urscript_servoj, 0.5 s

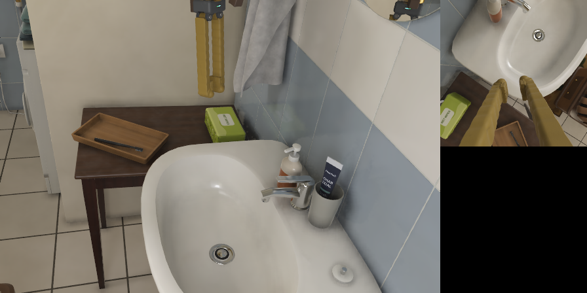R joints -19 29 86 -13 67 73, 879 238 1033, 6 -19 -98, -76 -65 8, 25. Camera 620 -683 1539, 25 77 -59, 97 -24 9
servoj([-0.3382, 0.5117, 1.4951, -0.2203, 1.1611, 1.2825])
rq_move(209)

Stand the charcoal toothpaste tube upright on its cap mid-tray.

servoj([-0.2932, 0.5278, 1.4461, -0.4565, 1.1263, 1.4037])
rq_move(207)
